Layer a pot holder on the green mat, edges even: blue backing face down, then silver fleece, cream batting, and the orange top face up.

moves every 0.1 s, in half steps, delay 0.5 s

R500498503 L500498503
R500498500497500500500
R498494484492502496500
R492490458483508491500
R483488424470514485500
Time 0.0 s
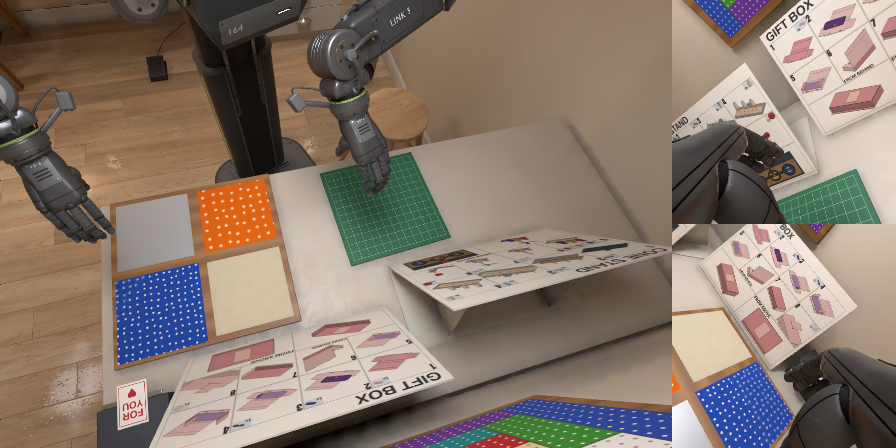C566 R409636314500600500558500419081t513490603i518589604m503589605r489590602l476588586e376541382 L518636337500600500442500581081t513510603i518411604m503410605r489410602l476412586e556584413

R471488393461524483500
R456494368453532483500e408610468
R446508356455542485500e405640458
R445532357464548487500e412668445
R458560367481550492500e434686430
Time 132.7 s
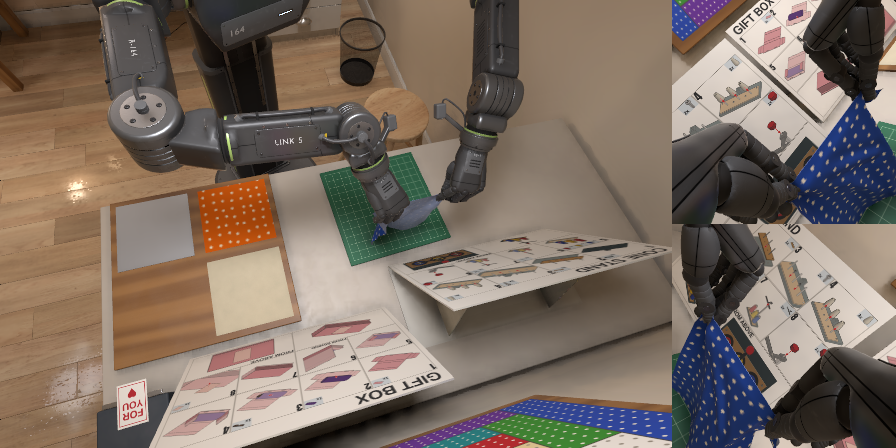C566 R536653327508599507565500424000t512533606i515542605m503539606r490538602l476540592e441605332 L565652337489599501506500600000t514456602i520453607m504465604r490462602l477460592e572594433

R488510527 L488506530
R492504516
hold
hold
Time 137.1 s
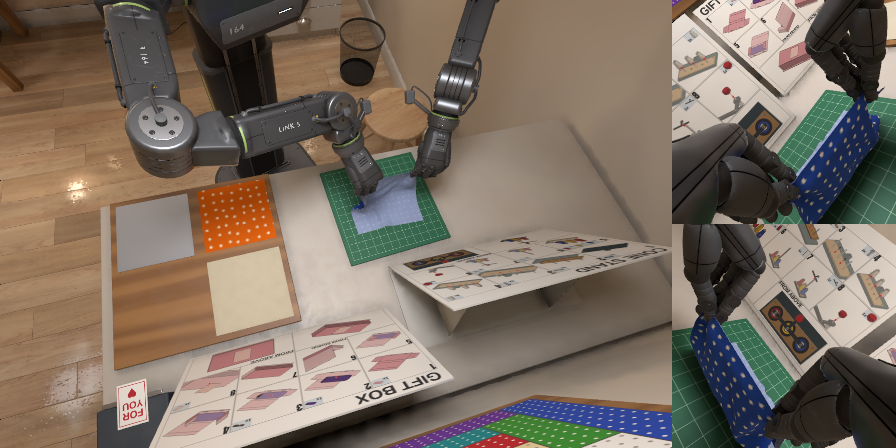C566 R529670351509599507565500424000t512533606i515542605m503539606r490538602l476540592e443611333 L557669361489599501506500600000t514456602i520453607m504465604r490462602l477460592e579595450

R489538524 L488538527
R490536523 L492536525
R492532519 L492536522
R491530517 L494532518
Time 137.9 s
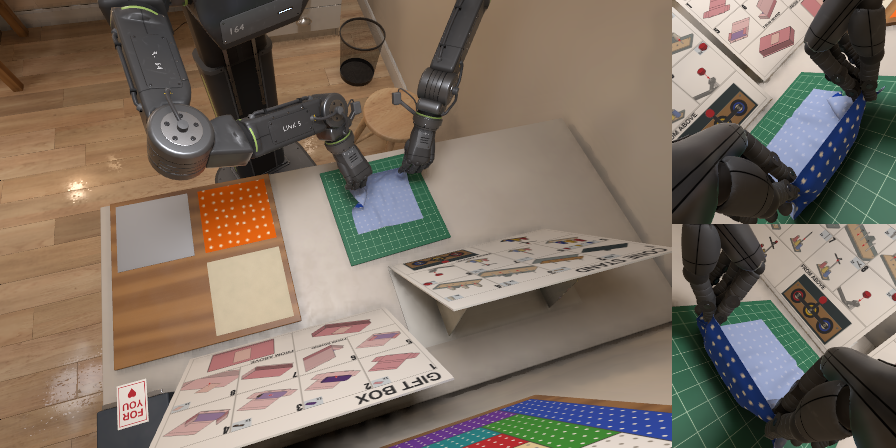C566 R525682361508599507565500424000t512533606i515542605m503539606r490538602l476540592e446616335 L554681371489599501506500600000t514456602i520453607m504465604r490462602l477460592e580601456

hold
hold
hold
hold
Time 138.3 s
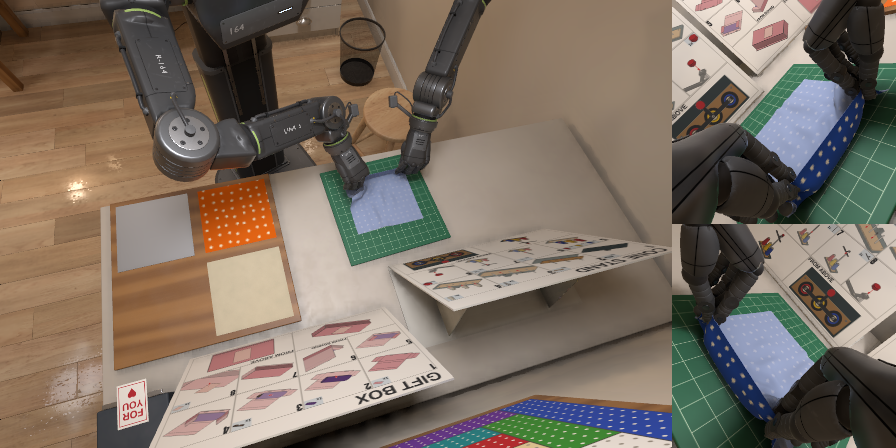C566 R525687363508599507565500424000t512533606i515542605m503539606r490538602l476540592e447620336 L553686373489599501506500600000t514456602i520453607m504465603r490462602l477460592e580604457

hold
hold
hold
Rt502518493i502490496m500498498r500502500l500502501 Lt505469477i495528485m501507495r499497500l499498501
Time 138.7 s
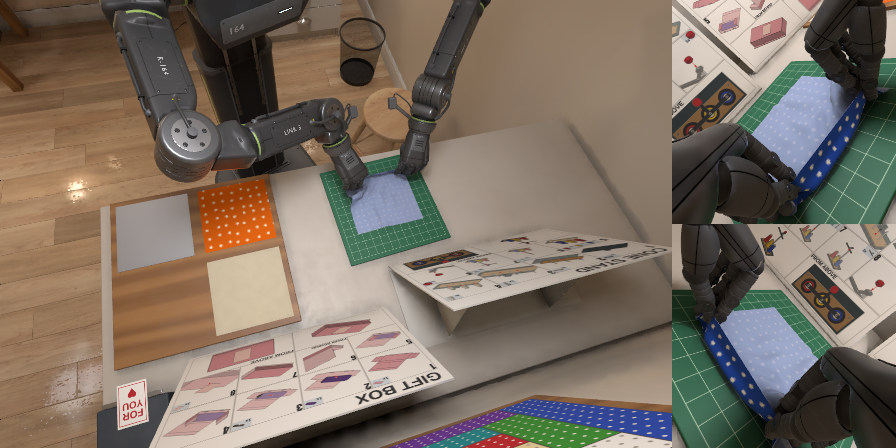C566 R525689364508599507565500424000t512533606i515542605m503539606r490538602l476540592e447621336 L553688374489599501506500600000t514456602i520453607m504465603r490462602l477460592e580605457

Rt501501499i502503501m499512502r499511502l497511503 Lt501490494i497510496m499490502r499489501l496488503
Rt500480500i502524502m500528501r497532502l498528502 Lt499523503i498486500m499474503r497470502l498476502
Rt499471499i500530500m500531501r499530500l500528499 Lt499536504i499472499m498463503r500471500l502469499
Rt500473499i500524499m501520499l502521498 Lt499545502i498474497m500467502r500477498l503476497
Rt500485498i500514498m501512498r502509498l501512497 Lt500527499i499484497m501481498r502488498
Rt500495499r502505499l502506498 Lt500510499i499496499m501494499l501495498
Rl502503499 Lt500501500
Rl502501500 Lt500498500
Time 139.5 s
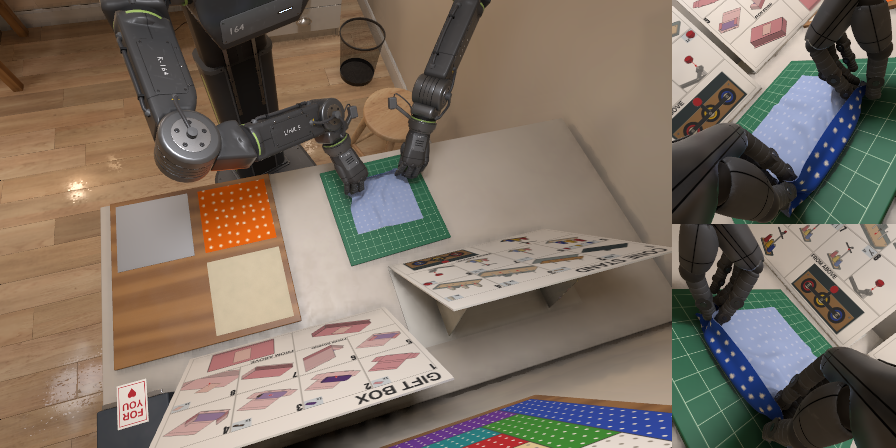C566 R524689364508599507565500424018t513525606i518554607m503557607r487558605l473559595e447621336 L553688374489599501506500600001t513463603i518447607m503451605r487443605l473443595e580605457

hold
hold
hold
hold
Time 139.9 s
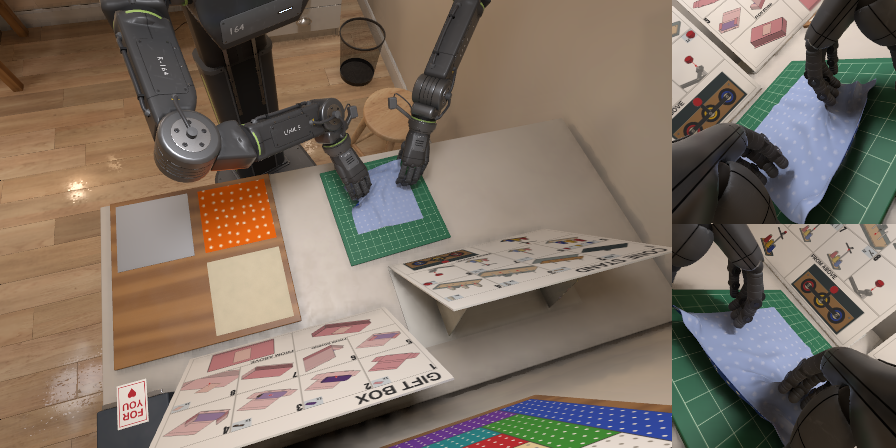C566 R524688364508599507565500424057t512505604i518574605m504574605r489573603l476575591e447621336 L553688374489599501506500600059t513497604i517425605m503425605r489426602l477426592e580605457

R497498502 L497496502
R497496502 L495494504
R495494504 L495492504
R497490505e506490498 L495490507
R495486507 L495486509e501490504
R495482509e512474498 L493482511
R492478509e510468497 L494476512
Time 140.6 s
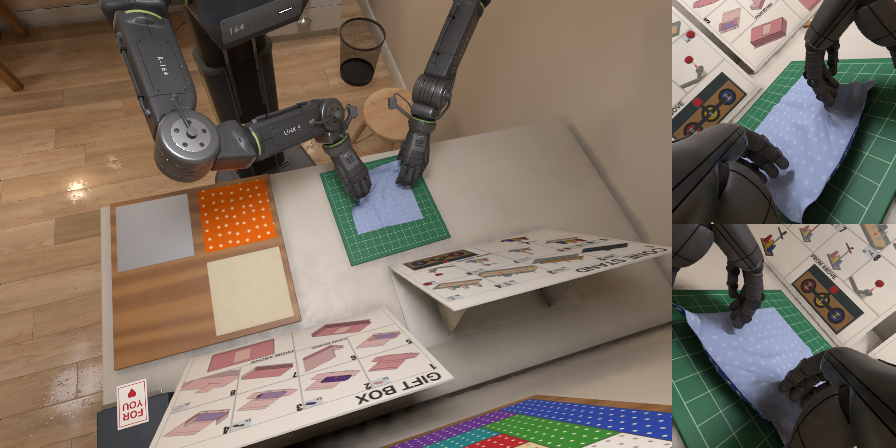C566 R524688364508599507565500424057t512504605i518574605m504574605r490574602l477576591e447621336 L553688374489599501506500600057t513495604i517426605m503426605r489425602l477427592e580605457

R490472510e513458497 L496470514
R489462512e516448498 L498460517
R487452513e516434498 L499452518
R486446514e516426498 L502446522e503482536
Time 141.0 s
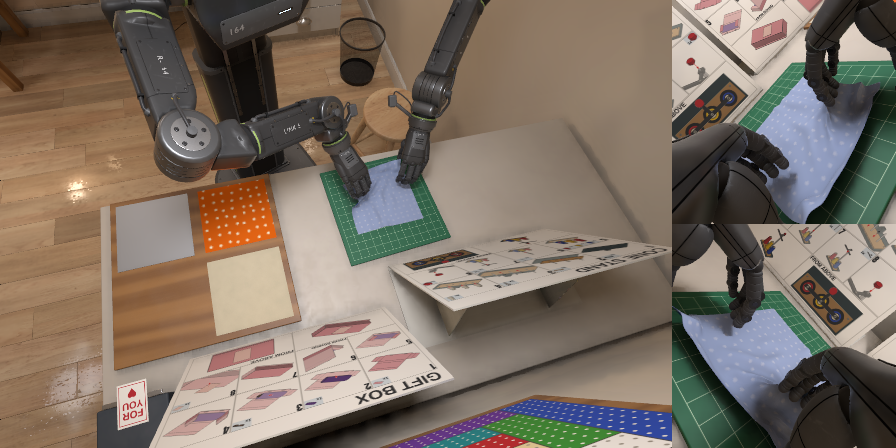C566 R524687364509599507565500424057t512504605i518574605m504574605r490574602l477576591e447620336 L553687374489599501506500600057t513495604i517426605m503426605r489425602l477427592e580605458

R484442515e516420500 L503444523
R484444515e515418506 L503446523
R487454513 L501454517e499490531
R491470507e511454507 L499470511
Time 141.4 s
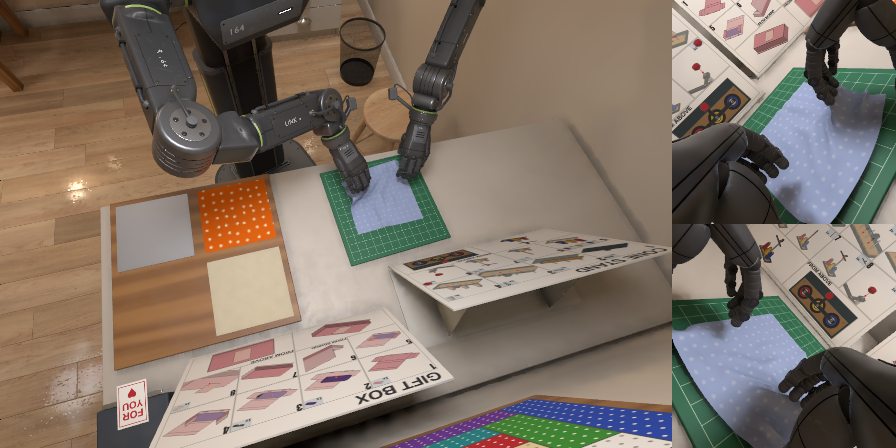C566 R523683366509599507565500424057t512504605i518574605m504574605r490574602l477576592e449614335 L553682376489599501506500600057t513495604i517426605m503426605r489425602l477427592e580602461

hold
hold
hold
hold
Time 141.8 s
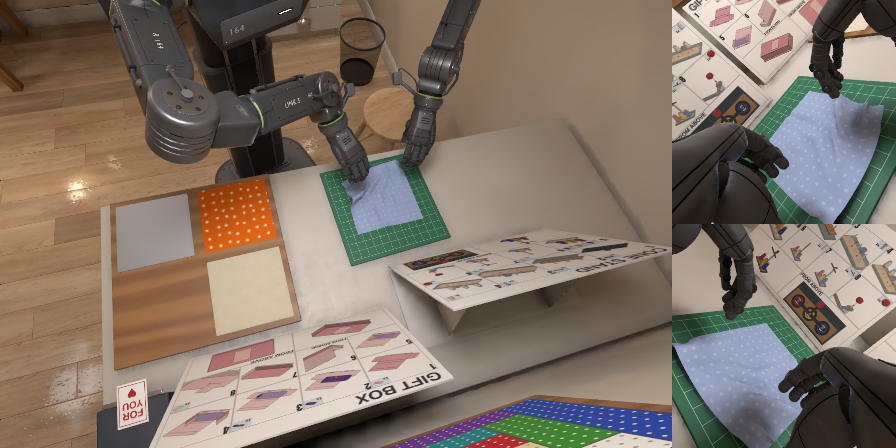C566 R521675368509599507565500424057t512504605i518574605m504574605r490574602l477576592e451602335 L554674380489599501506500600057t513495604i517426605m503426605r489425602l477427592e581599467

hold
hold
L497498500
hold
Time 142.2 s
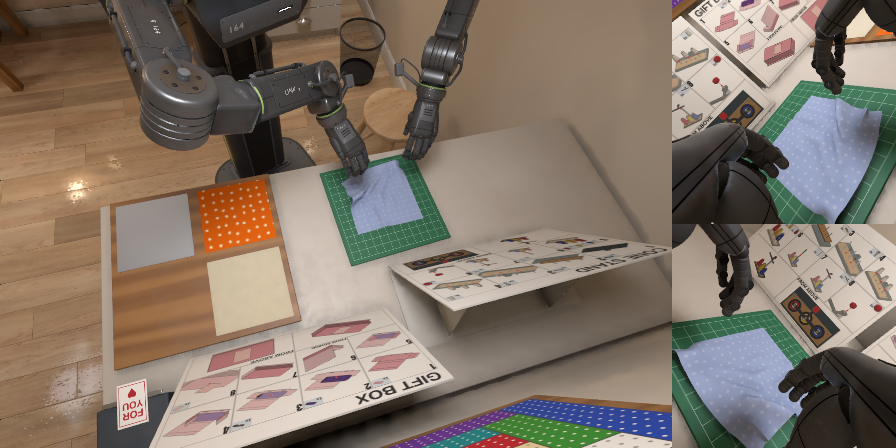C566 R521671369509599507565500424057t512504605i518574605m504574605r490574602l477576592e452596336 L554671381489599501506500600057t513495604i517426605m503426605r489425602l477427592e580597469

hold
R498502497496496498500t500505500i500495500m500495500r500496500l500495500 L491500482499504498500t500505500i500495500m500496500r500495500l499494498
R498506494493494495500t500511500i500490500m500489500r500490500l500490500 L484502467499508498500t500509500i500492500m500492500r500491500l500494498
R497510490489490493500t500512500i500488500m500488500r500488500l499489500 L477506449499510498500l500493498
R497510487487486490500t500511500i500488500m500488500r500488500l499489500 L474510442498514497500l500494497
R496512485486484488500t500510500i500495500m500495500r500494500l500495500 L473512437499516496500r500499500
R496512485484482487500t500503500i500494500m500495500r500494500l500495500 L473514434498518494500l499496498
R496514485482480487500t500504500m500496500 L471514431496520495500
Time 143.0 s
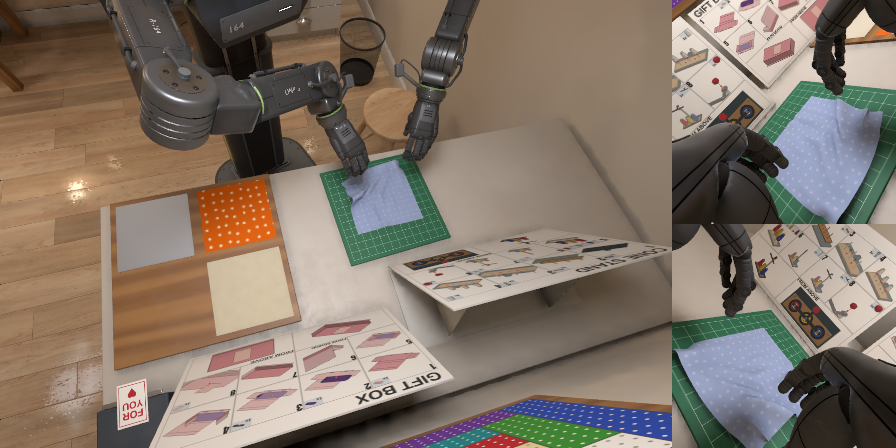C566 R521672369509599506565499424052t512507605i518572605m504572605r490572602l477572592e452596336 L554671380490599501507500600062t513498604i517423605m503423605r489423602l477424592e580597469

R496516485480478485500t500502499m500498500 L470514427496520495500
R497518487480476485500t501509498i499495499m500498499 L468516428495522494500e479506417
R494520487480476485500t500502500i500498500m500499500 L468518431495524494500
R494520487480478485500t501505499i500496499m500498500 L470518437495524494500
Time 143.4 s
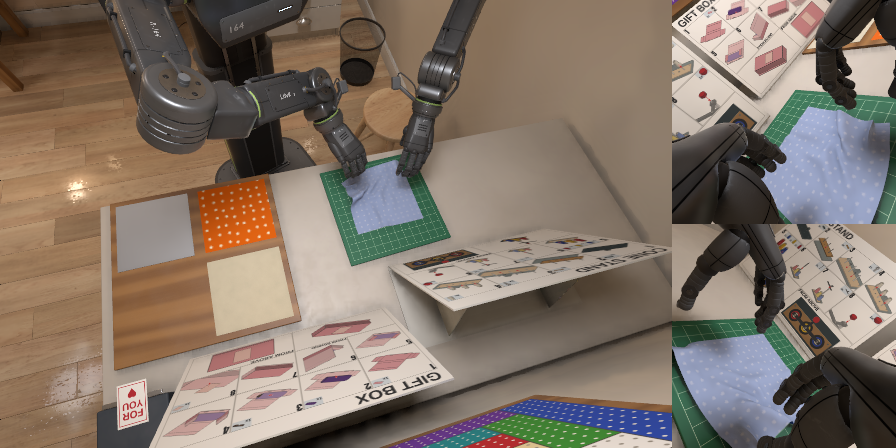C566 R521674367513599500570491429027t512520605i518560605m504559605r490559603l477560592e451597335 L550672371491600501514500599074t513504604i517418605m503418605r489417602l478420590e580598459

R494520489480478485500t500497501i500502500m500500501 L474520442496522495500
R495520491483480485500e474538493 L477520449496520495500
R498520494484482487500 L482522458496518495500
R496522495486486488500e472546494 L486522470496516495500
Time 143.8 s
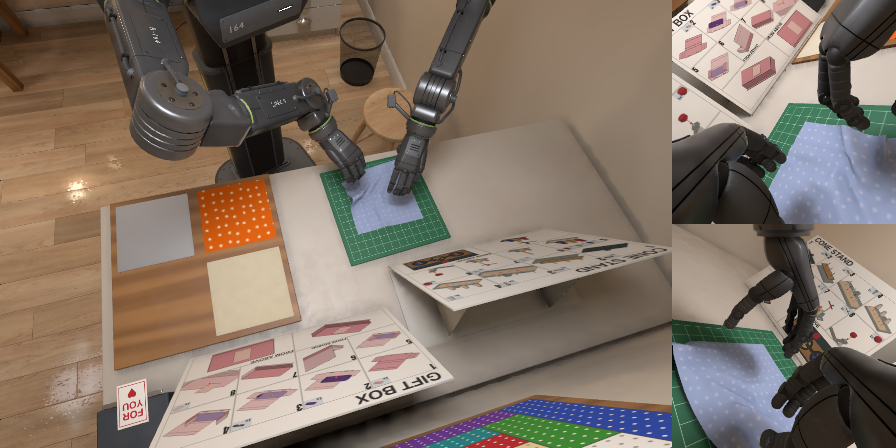C566 R521676364521597492577479440017t513526604i518554605m504556605r490556603l476558592e448600334 L546675360494600500526501597074t513504604i517418605m503418605r489417602l477420590e578599446

R497522500490488490500 L491522479496514495500
R497522500492492493500e478544497 L496520488498510497500
R498522501 L496522495498508497500
R498520501e483538501 L497522500
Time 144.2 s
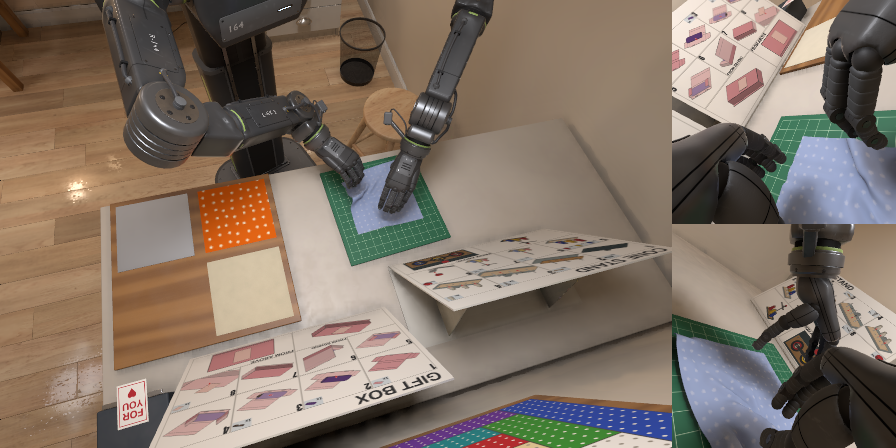C566 R521679362530594486581467452019t513524604i518555605m504555606r490556603l476558592e446604333 L542678350496600500537502593074t513504604i517418605m503418605r489417602l477420590e574601436

R498520501 L497522502
R498518501e484534502 L500522503500500500500
R498518501 L500524503
R498518501501502502500e487528503 L500522503
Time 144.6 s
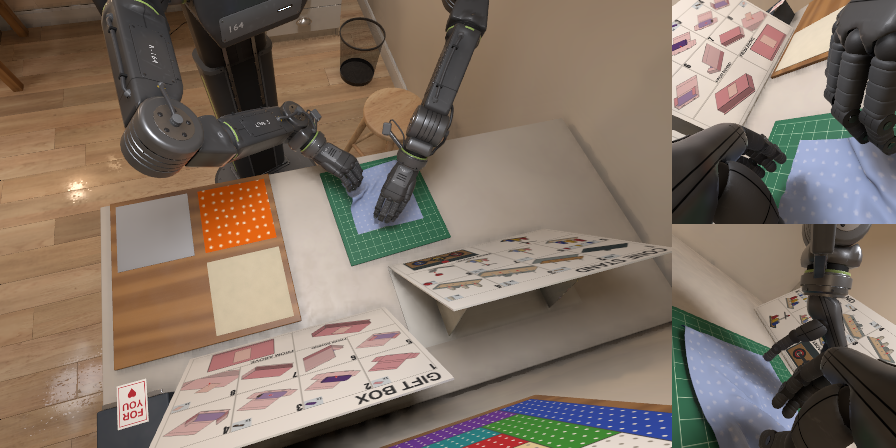C566 R521683361535592482582460459019t513524605i518556605m504556606r490556603l476558592e442610333 L541682347498600498544502590074t513504604i517418605m503418605r489417602l477420590e572606432

R498516501 L500522503500498500500
R498514501 L498518501
R498512501 L497516502
L497510502
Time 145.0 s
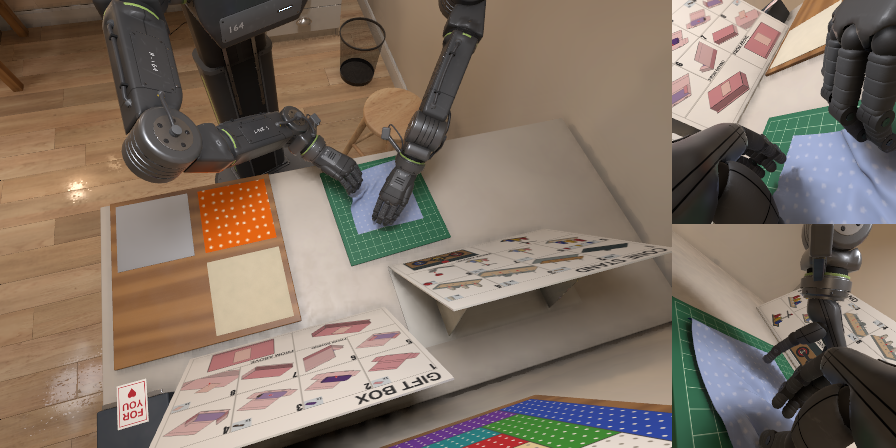C566 R521686361536592482582460460019t513524605i518556605m504556606r490556603l476558592e440615333 L541686347499600498546502589074t513504604i517418605m503418605r489417602l477420590e571608431

hold
Rt500499500
R498502501
Rt500498500
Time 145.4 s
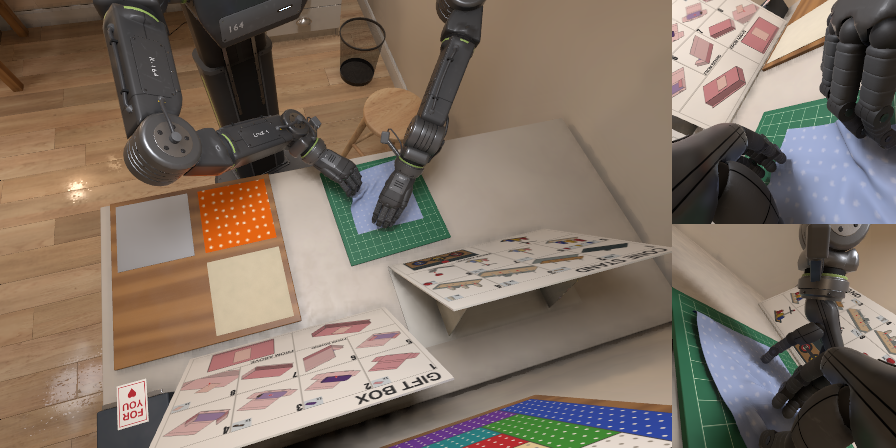C566 R521689361535592482582461459019t513524605i518556605m504556606r490556603l476558592e438619333 L542689347499600498545502589074t513504604i517418605m503418605r489417602l477420590e571611431

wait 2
Rt500497501
hold
L500500503
Rt500496501
hold
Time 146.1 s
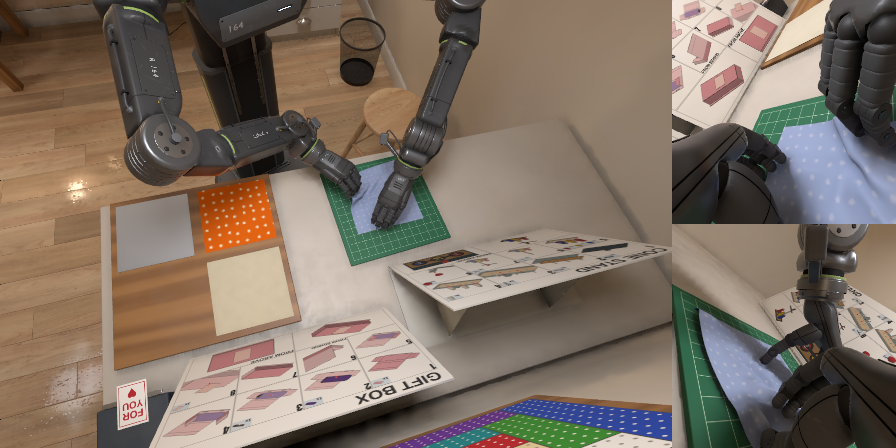C566 R520689361535592482582461459018t513525604i518556605m504556606r490556603l476558592e438620334 L541690347499600498545502589074t513504604i517418605m503418605r489417602l477420590e571611430

hold
Rt500495501 L498500501
R498504501
L499500498t499500500
L500500497
Rt500494501 L501500494
L499500493
L501502492
Rt500493501 L503502490
Rt500493502 L504502489
L504502489t499498501m500499500
Rt500492502 L504502489
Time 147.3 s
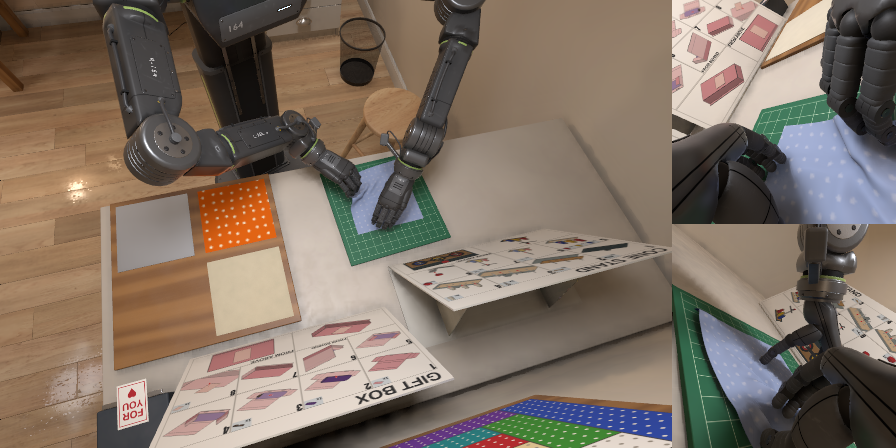C566 R520689361535592482582461459018t513525604i518556605m504556606r490556603l476558592e438620334 L542691346499600498545502589074t513505604i517418605m503418605r489417602l477420590e570612430

L504502489m500498500
Rt500491501 L506502488t497496501
L503502488
Rt500490501 L504502489t496494501
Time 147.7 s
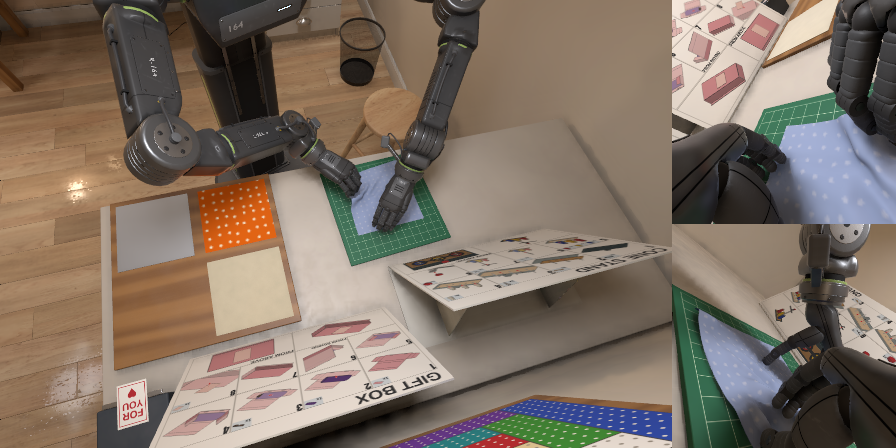C566 R520689361535592482582461459018t513525604i518556605m504556606r490556603l476558592e438620334 L542691345499600498545502589075t513505604i517418605m504418605r489417602l477420590e570613429

L504502489t497496501i500501500m499500500r500501500l499499499
L503502490t498491502i500504501m500502501r500507500l500502501
Rt500490501 L501502492t499486502i500507501m500504500l500502501
Lt499482502i500507501m500505500
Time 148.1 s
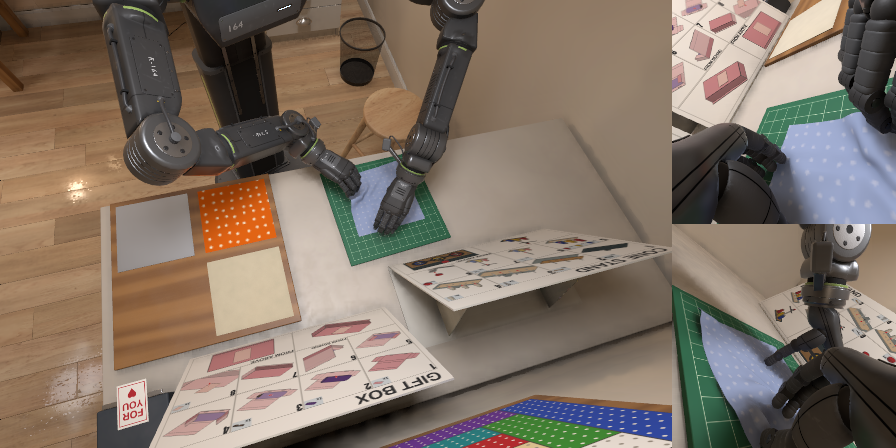C566 R520689361535592482582461459018t513525605i518556605m504556606r490556603l476558592e438620334 L543691343499600498545502590077t515507604i517418605m504417605r489417602l477420590e569614428

Rt500490501 Lt499483502i500506500
Rt500490501 Lt499488501i500503500r500502500l500501501
Lt499493500i500500499l500502501
Rt500489501 Lt499496500i500498500r500502500
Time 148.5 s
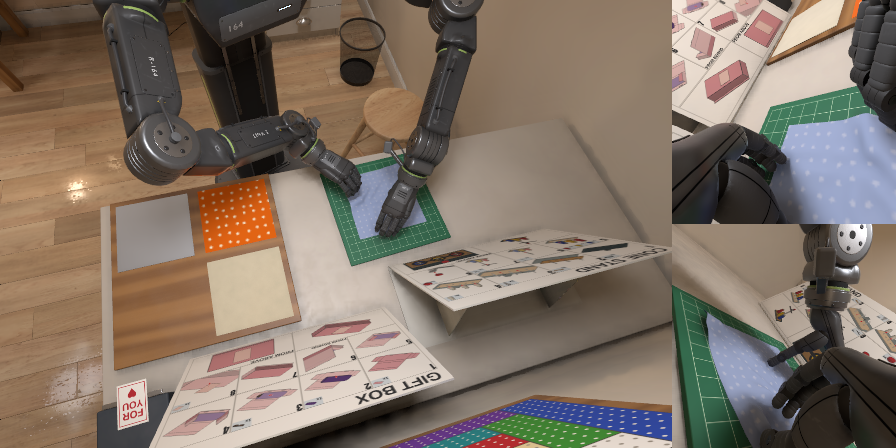C566 R521689361535592482582461459019t513524604i518556605m504556606r490556603l476558592e438620334 L544691341499600499545502590076t514507605i517419606m503418605r489419602l477421590e568615427

Lt499497500i500497500r500502500l500502501
Lt499497500r500502500
Rt500489502 Lt499498500i500498499
L499504498t499498500
L499502496t499499500
L499502493r500501500l500501500
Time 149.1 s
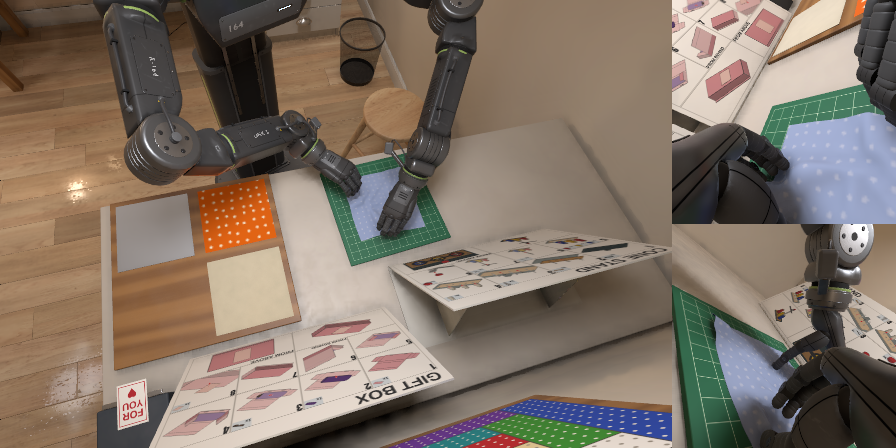C566 R521689361535592482582461459019t512524604i518556605m504555606r490556603l476558592e438620334 L544690341499600499545502590064t514501605i517426606m503422605r489425602l477424591e568615427

L503502490
L503502490t498497500
L504502489
Rt500488501 L503502490
L504502492i500501500r500501500l500501500
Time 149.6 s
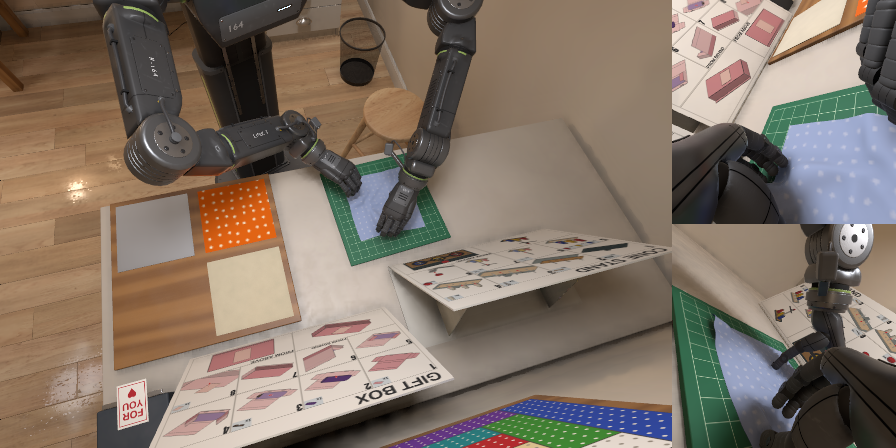C566 R521689361535592482582461459019t513524604i518556605m504556606r490556603l476558592e438620334 L544691340499600499545502589067t515503605i517423605m504423605r489427602l477425592e567615426

L501502494
Rt500488502
Lm499500500
hold
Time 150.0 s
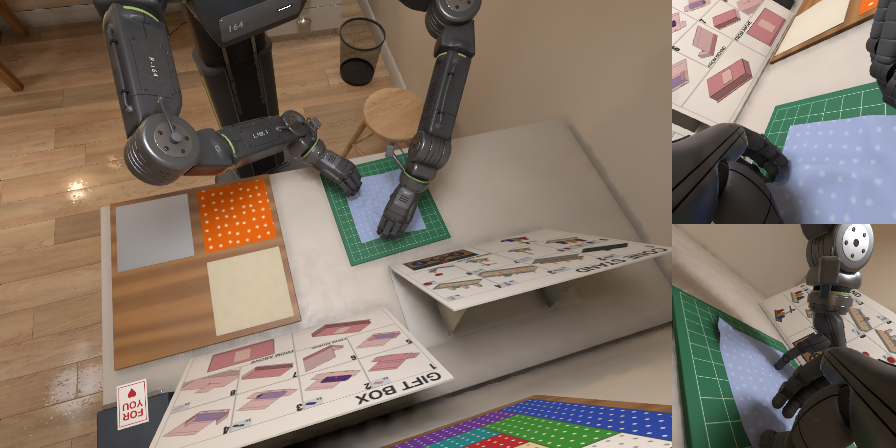C566 R521689361535592482582461459019t513524604i518556605m504556606r490556603l476558592e438620334 L544691338499600498545502589067t515503604i517423605m504424605r489428602l477426592e567616425

hold
hold
L500502503m500499500
Rt500487501 Lt498499501i500496501m500496501r500495500l499495499
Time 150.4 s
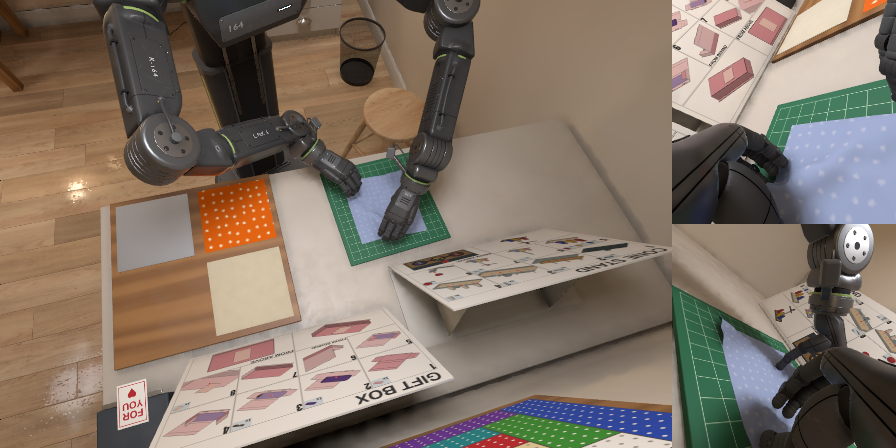C566 R521689361535592482582461459019t513524604i518556605m504556606r490556603l476558592e438620334 L545691338499600498545502589067t515503604i517424605m504424605r489428602l477427592e566617425

L501502504t498503500i500491500m500491500r500488500l500491497
L501502504t498506499i500490499m500489500r500487500l500488495
L502502506m500490500r500490500l500491496e502496499
Lt497507498m500496500r500494499
L503500507t497507498
L501500507t498507498r500498500
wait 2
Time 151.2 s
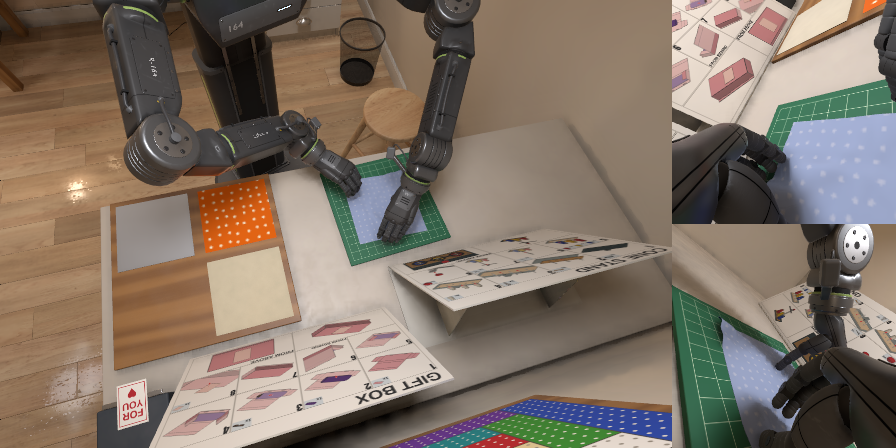C566 R521689361535592482582461459020t513524604i518556605m504556606r490556603l476558592e438620334 L545690338499600498545502589075t515504605i517416605m503416605r489418603l477418589e566617425

Lt500498501
Lt501497501
Lt501497501
hold
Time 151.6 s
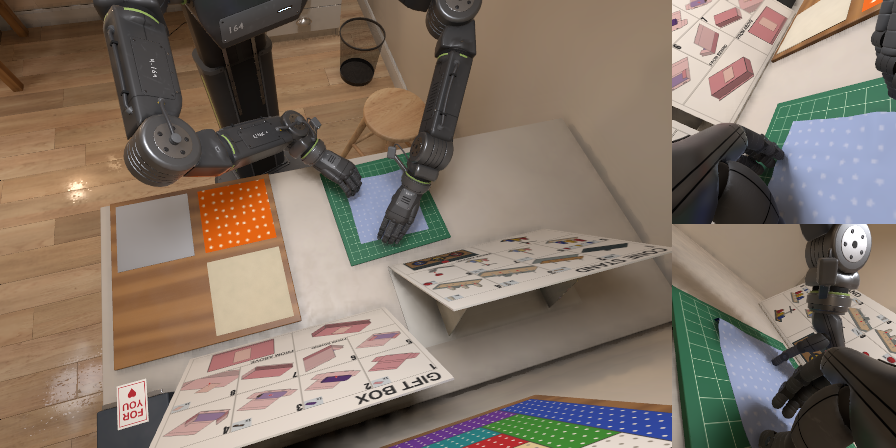C566 R521689361535592482582461459020t513523604i518556605m504556606r490556603l476558592e438620333 L545691338499600498545502589081t512511603i517413605m503412605r489412602l477413587e567615425

Rt500488501 L498498501t501498501
R497500502 L498494501
R497494500 L498488501
R497486500t499489501 L500482500
R497480500 L500476500
R497476502t499495500e502482496 L500474500
R500476503t500505500 L498476501
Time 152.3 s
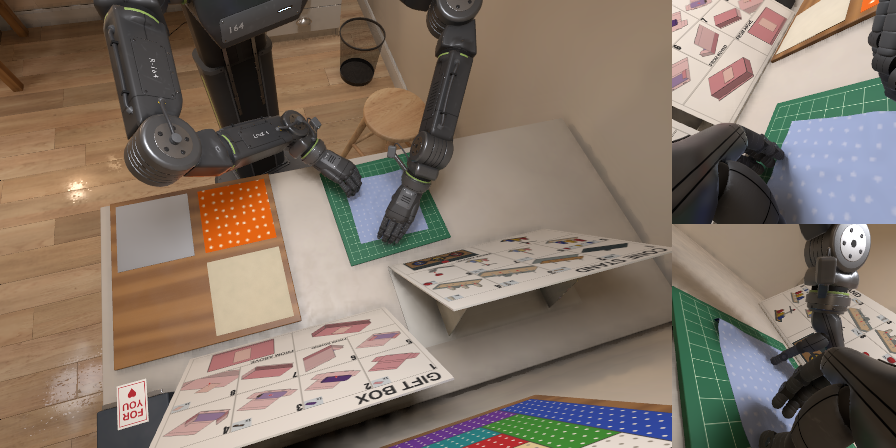C566 R521689361535592482582461459020t513523604i518556605m504556606r490556603l476558592e438620333 L545691339499600498545502589081t512510603i517413605m503412605r489411602l477413587e567615425

Rt501509499 L498484501
Rt501509499
hold
R498498501
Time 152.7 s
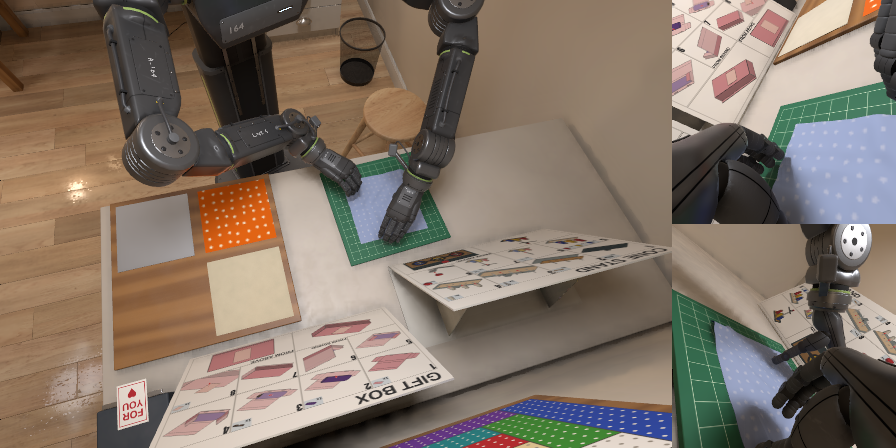C566 R520687361535592482582461459030t512513605i518556605m504556606r490556603l476558592e438619333 L546688338499600498545502589081t513509604i517413605m503412605r489411602l477413587e567614426

hold
hold
R493492498t499494500i500506500m500507499r500507500l500506500 L497492502497496500500t499495501i500508501m500506500r500505500l500504502
R488486494500502497500t499492500i500508500m500508499r500508500l500508500 L497484505494492499500t499489501i500514501m500511500r500510500l500509504
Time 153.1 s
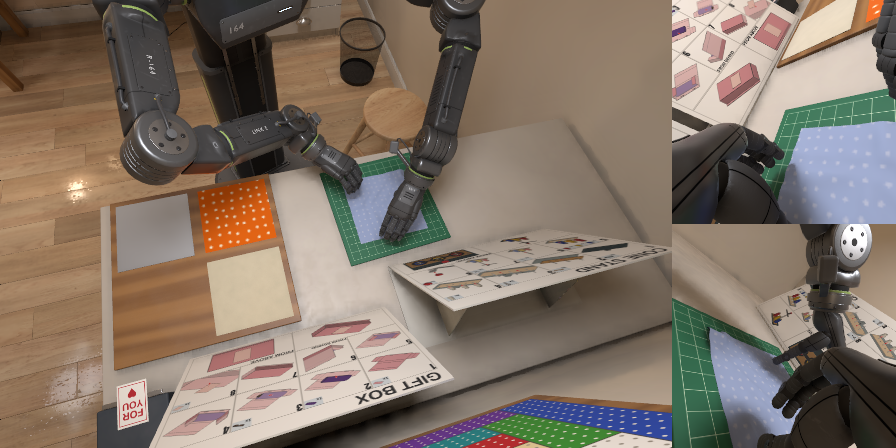C566 R521685361535592482582461459022t513521604i518556605m504556606r490556603l476558592e438617333 L546686338499600498545502589081t513509604i517413605m503412605r489411602l477413587e568613426

R481480492499504496500m500507500 L493476508490490500500i500513500m500512500r500511500
R477476490498504494500 L492472509487488500500i500511500m500512500r500511500l500506503
R473472486496504495500 L489468509487486500500i500511500m500512500r500511500l500509502
R472470484495504494500 L486466508486484501500t501497498i500505500m500511500r500511500l500509501
R468470482495504494500e451502493 L480466511486484501500t500497498i500505500m500505500r500505500
R465470482495506494500 L476466512484482502500t500493499m500504500r500505500l500504500
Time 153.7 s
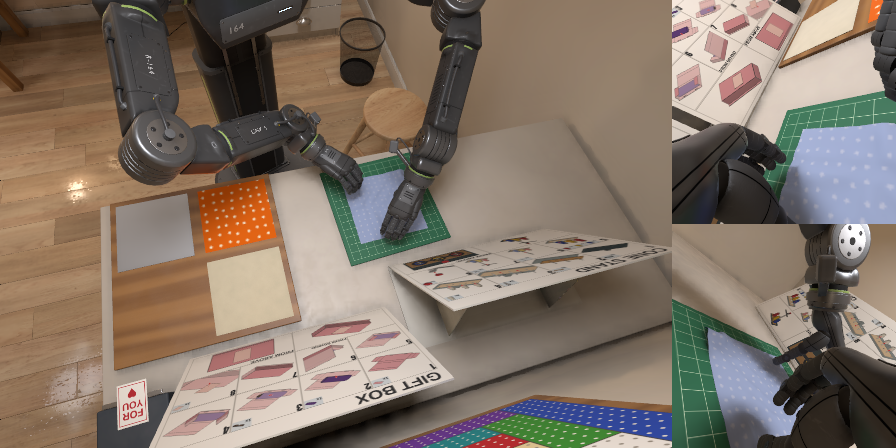C566 R520684361535592482582461459030t512518604i518560605m504561605r490561603l476563592e437617332 L546685338499600497543503590073t512505605i517421606m503417605r489416602l477418589e568612426

R461470480495506494500 L472464512483482501500t500498500i500501500m500501500l500503500
R458470477494506492500 L469464512481480502500t501488499i500507499m500505499
R456470474495506491500e433500497 L472464510478478502500t500498500i501500500m500501500
R453470471495506491500e423506500 L472466510478478502500t500495500
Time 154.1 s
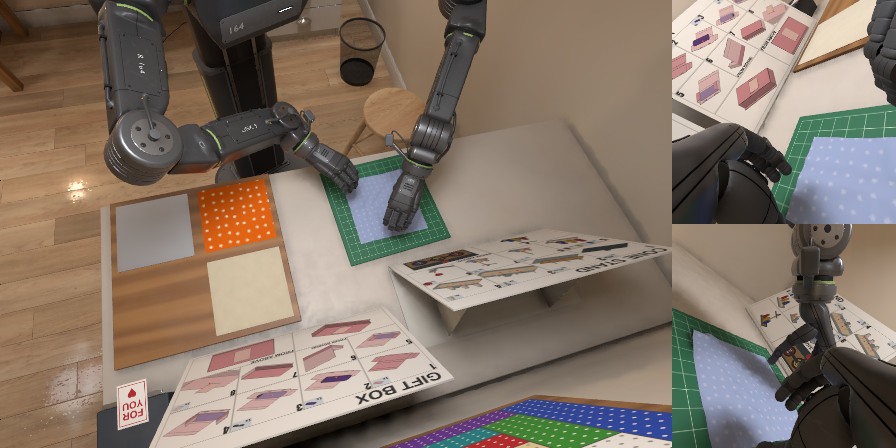C566 R516680359537591480580458457036t512515604i518563605m504564605r490564603l476566592e432615331 L545681339499600490537509593050t512496605i517434605m503433605r489431602l477429592e570606428

R452472469495506491500 L472468510477476500500i500497500
R452474469494506492500 L469470509477476500500m500499500
R454476468494508492500 L466474512474474500500
R454480465493508491500 L462478513474474500500
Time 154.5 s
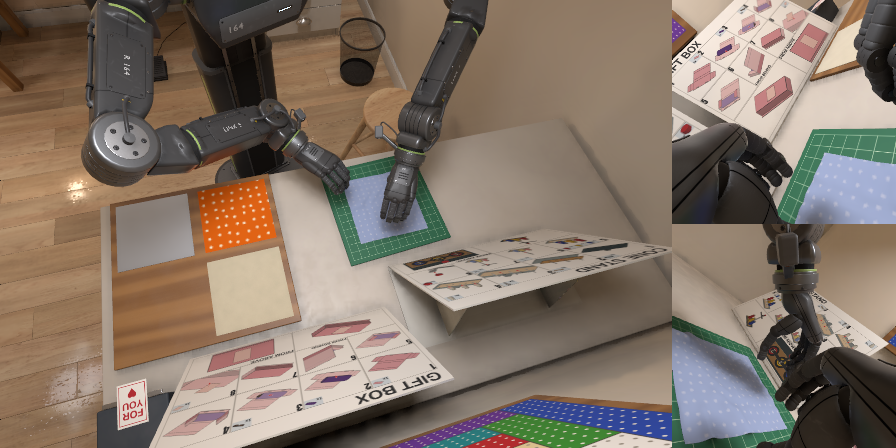C566 R511675355540589477577454456036t512515604i518563605m504564605r490564603l476566592e424615330 L541675340500598482528518595040t513490604i517437605m503436605r489435603l477434592e573606433

R453482461494508489500 L456480512473472501500
R452482459494508489500 L450482512473472501500e477564500
R452482456493508491500 L446482510473472501500
R452484456493508491500e437484514 L441484509474472500500
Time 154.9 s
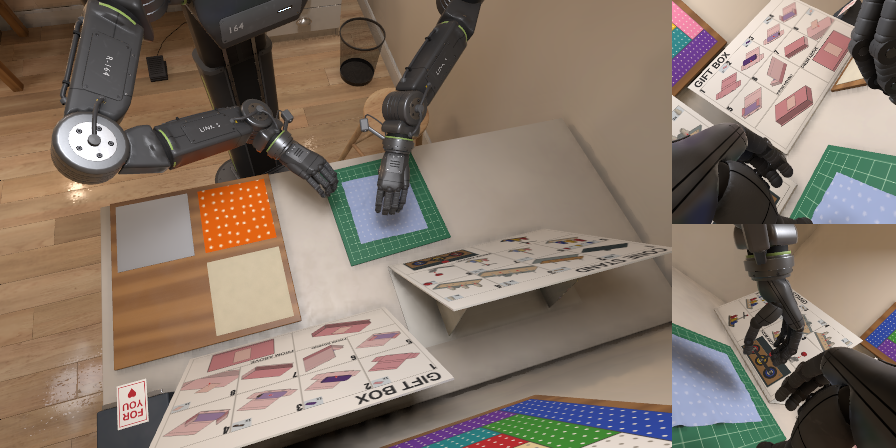C566 R504671350543586473574449455036t512515604i518564605m504564605r490564603l476566592e412615330 L536670341502596471516528595036t513485604i518436605m503437605r489436603l477434592e574615440

R451488455493508491500 L439486510476474502500
R451490455494506492500 L436488510476474502500
R454492455495506491500 L439490510476476502500
R458492457495506491500 L441490509477476500500
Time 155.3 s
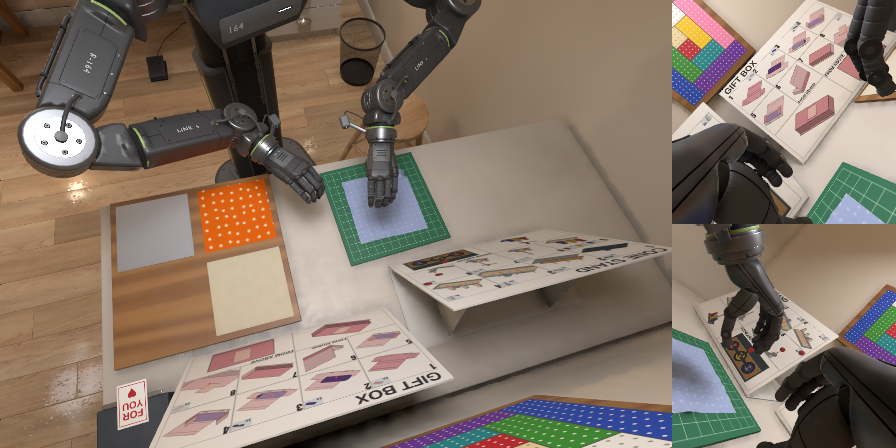C566 R497668344546583468569444454036t512515604i518564605m504564605r490564603l476566592e401615331 L530667343507591459502541591036t513485604i517436605m503436605r489436603l477434592e572626442

R462492459495506491500 L442492508480478501500e444564478
R464492462495506494500 L445494508480480501500e436570484
R468494464495506494500 L449496507483482501500e433572492
R473494470 L454498506486486501500e433568500
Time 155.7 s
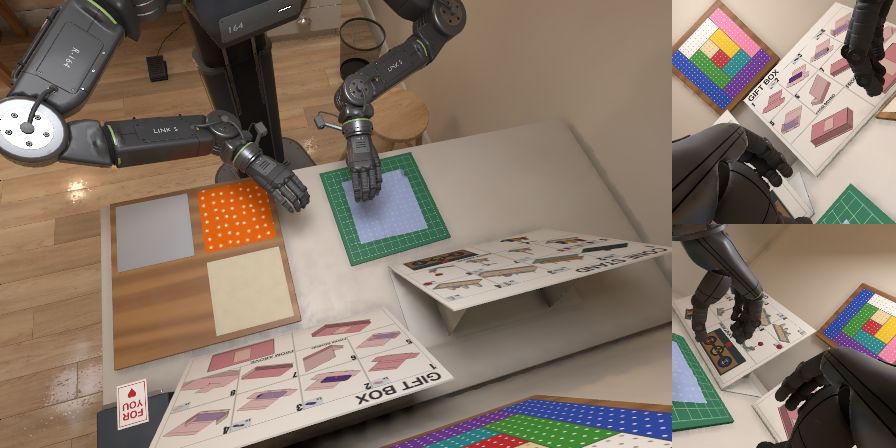C566 R489665337549579463564439453036t512515604i518564605m504564605r490564603l476566592e391612334 L521664343513585448489553584036t513485604i517436605m503436605r489436603l477434592e567635440

R481496479 L468500505490490500500
R490496490499502498500
hold
hold
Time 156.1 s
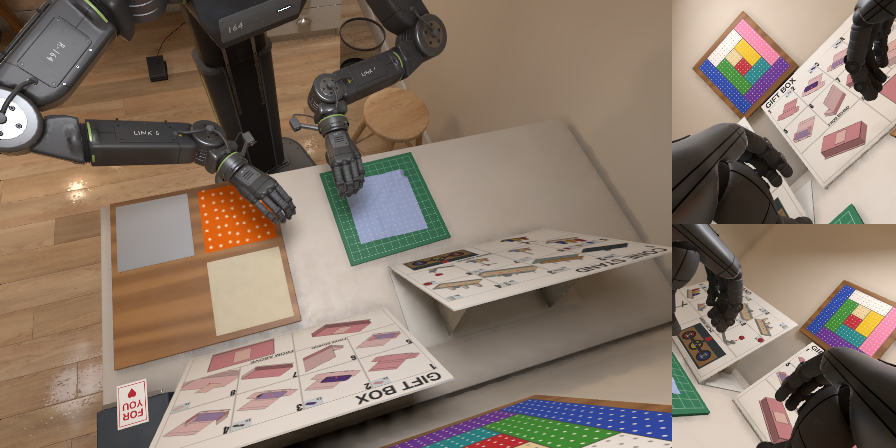C566 R483664330551576460560435453036t512515604i518564605m504564605r490564603l476566592e383611338 L512663344520578441479562575036t513485604i517436605m503436605r489436603l477434592e558645436

hold
L500498503
hold
hold
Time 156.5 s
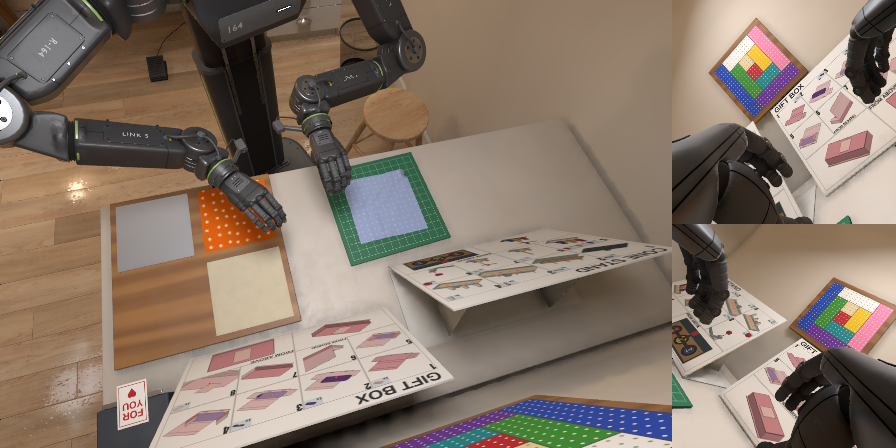C566 R479664325552575458558433453036t512515604i518564605m504564605r490564603l476566592e379610340 L507663344523575438474567570036t513485604i517436605m503436605r489436603l477434592e550654436

L501498504
R502500503
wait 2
R501498504
hold
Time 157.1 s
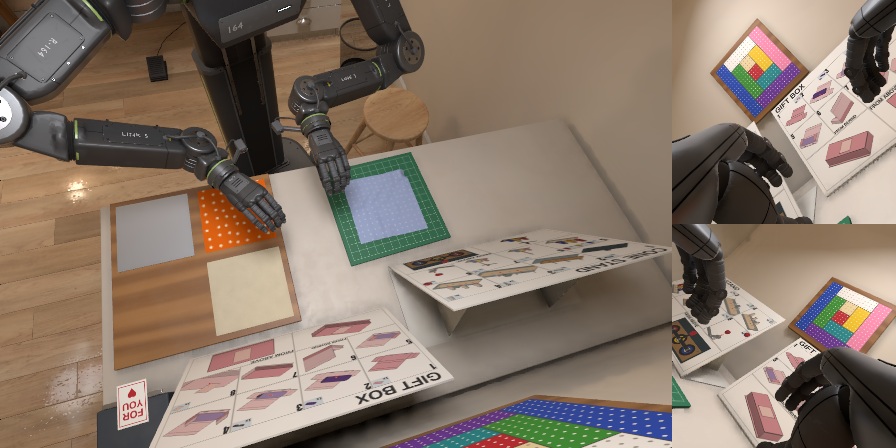C566 R479664325552574458557433452036t512515604i518564605m504564605r490564603l476566592e379610340 L506663344524574437474567570036t513485604i517436605m503436605r489436603l477434592e549654436

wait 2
B498498497
B491491488
B481481476
R493498503499500498500 B471471463
R487496503 L487496503 B463464453
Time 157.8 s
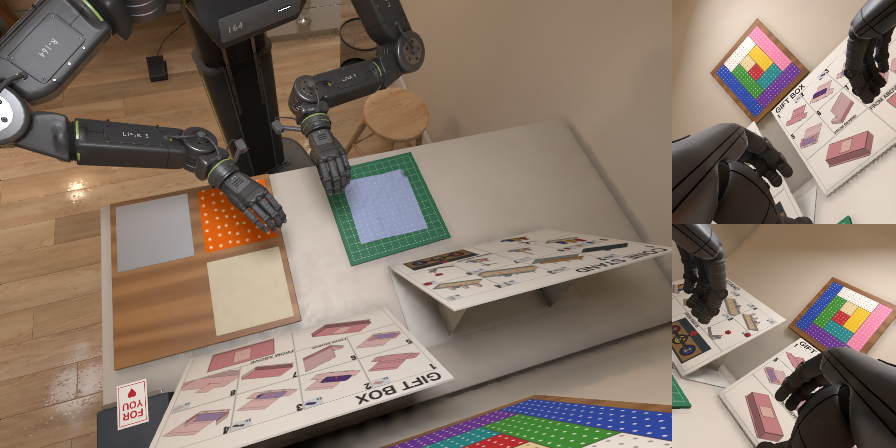C566 R480664325552574458557433453036t512515604i518564605m504564605r490564603l476566592e379610340 L506663345524574437474567570036t513485604i517436605m503436605r489436603l477434592e549654436

B457459446
B453457442
B453457442
B456459445
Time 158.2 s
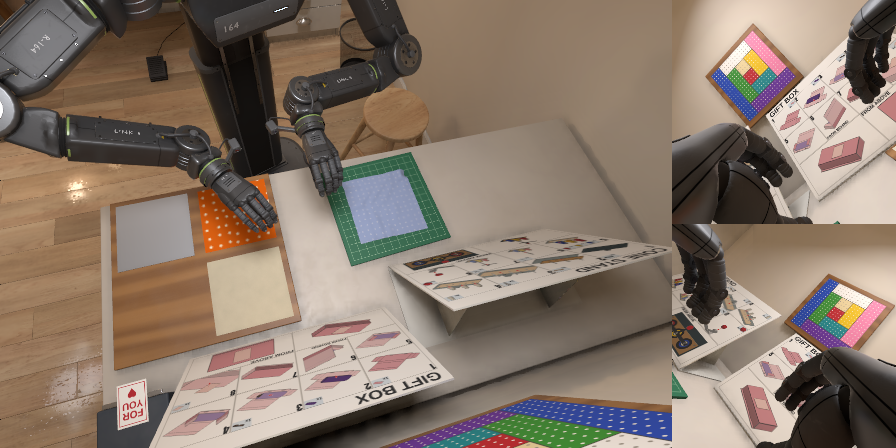C566 R472664325550575456556434451036t512515604i518564605m504564605r490564603l476566592e370610343 L500663344521574437476567570036t513485604i517436605m503436605r489436603l477434592e544654434

B462464451
B470471461
B479479473
B489489486
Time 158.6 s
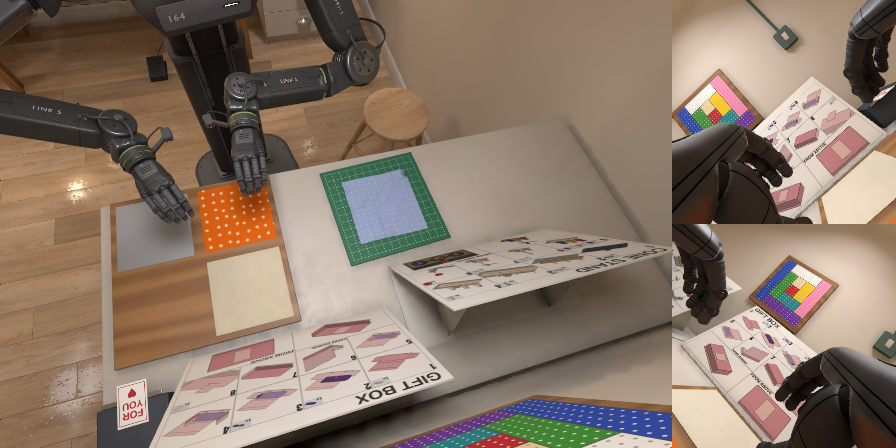C566 R428664328543574449548433443036t512515604i518564605m504564605r490564603l476566592e332610361 L458663343512574434487567573036t513485604i517436605m503436605r489436603l477434592e517654425

hold
hold
hold
hold
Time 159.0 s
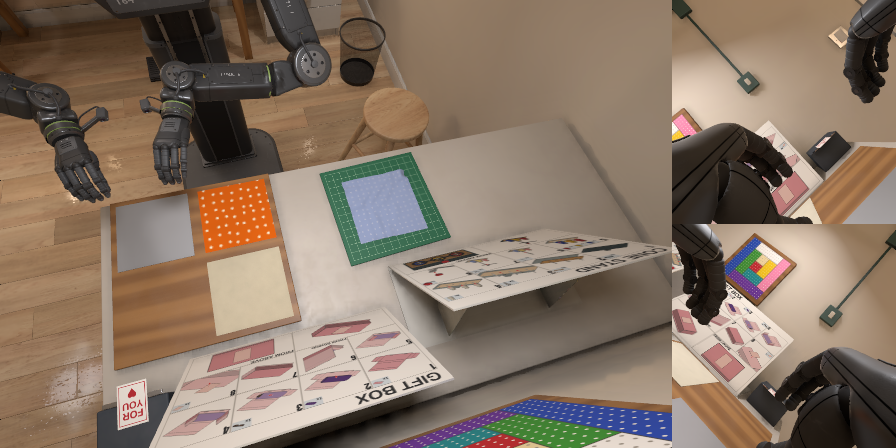C566 R389663338536574443539433437036t512515604i518564605m504564605r490564603l476566592e300611383 L421663348503574433498567574036t513485604i517436605m503436605r489436603l477434592e492654421

hold
hold
hold
R504500502
